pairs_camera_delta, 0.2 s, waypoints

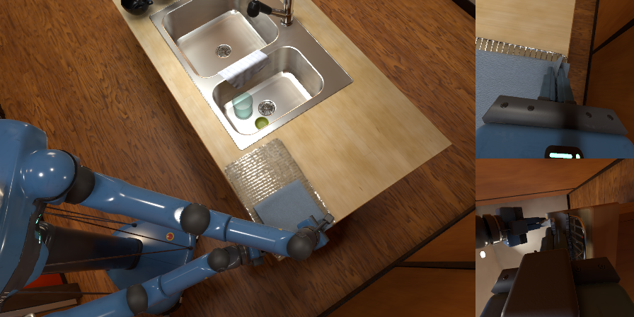R 153 306 1041, 97 -15 21, -11 46 88, 6. L 293 230 1039, 52 -10 85, 53 81 -23, 7. Camera 2061, -8 -33 -94

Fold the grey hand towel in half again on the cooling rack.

R: position x=+0 y=+0 z=+0 rotation rx=-0.1 ry=-0.2 rz=+0.2 grip=-6 | L: position x=+0 y=-1 z=+0 rotation rx=+0.1 ry=+0.0 rz=+0.0 grip=-7
